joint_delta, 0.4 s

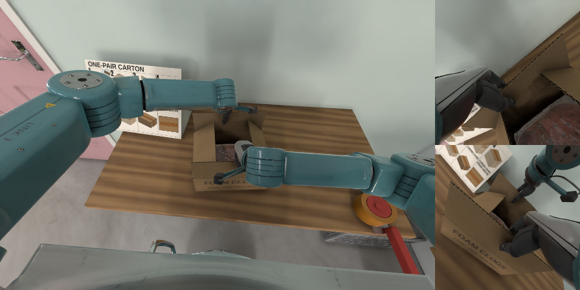R joints 58 27 -86 123 20 -94 85, 383 -44 977, 1 1 -100, 100 9 1, 0, tips 15 39 124, 21 50 125, 1 51 125. L joints 82 6 -102 69 45 -66 84, 581 13 976, 0 1 -100, -100 -9 0, 0, tips 15 -39 124, 21 -51 125, 1 -51 125. Torso joints 415. Base. Head 4 54. Camera 109 5 1462, 59 4 -81, 7 -100 0

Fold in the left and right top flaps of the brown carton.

R490459505483494441538500t505534482i497478488m503488494 L499501504494506537453500t504466482i498521489m504515491 E499500
